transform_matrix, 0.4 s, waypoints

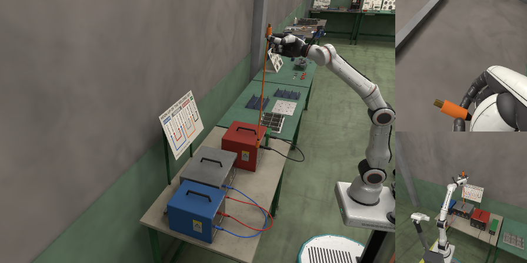R 693 -102 977, 96 20 18, 21 -97 -7, 6, tips 25 46 154, 25 84 155, 9 64 89, -14 61 79, -31 59 72. Base. Camera 719 1373 1318, 19 -83 -52, -98 -20 -3
matrix: -0.166 0.213 0.963 0.693 -0.107 -0.974 0.198 -0.102 0.980 -0.070 0.184 0.977; gripper: 0.006; thumb: 0.025 0.046 0.154; index: 0.025 0.084 0.155; middle: 0.009 0.064 0.089; ring: -0.014 0.061 0.079; little: -0.031 0.059 0.072
base: 0.000 0.000 0.000

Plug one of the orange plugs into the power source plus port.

matrix: -0.165 0.213 0.963 0.695 -0.106 -0.975 0.198 -0.102 0.981 -0.070 0.183 0.977; gripper: 0.000; thumb: 0.028 0.066 0.145; index: 0.029 0.065 0.145; middle: 0.009 0.064 0.088; ring: -0.015 0.061 0.079
base: -0.004 -0.050 0.036
